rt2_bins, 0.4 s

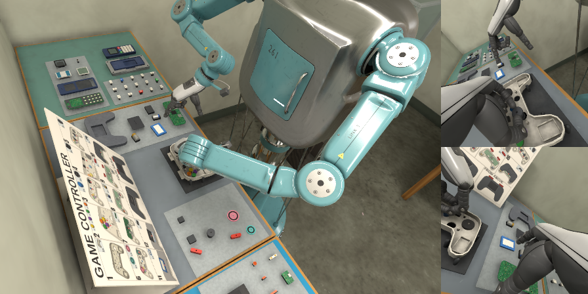R 329 -161 68, 0 1 -100, 95 -31 0, 72, tips 15 -12 123, 15 105 124, 6 44 74. L 384 12 33, -27 5 -96, -10 99 7, 7, tips 17 -30 107, 18 -62 108, 6 -43 70. Base. Camera 687 462 756, -44 -49 -76, -84 52 15

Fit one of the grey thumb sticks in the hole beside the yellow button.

0 128 128 128 128 128 128 64 128 128 128 128 128 128 128 128 128 126 128 126 128 108 128 243 128 128 128 128 128 128 128 128 128 128 128 128
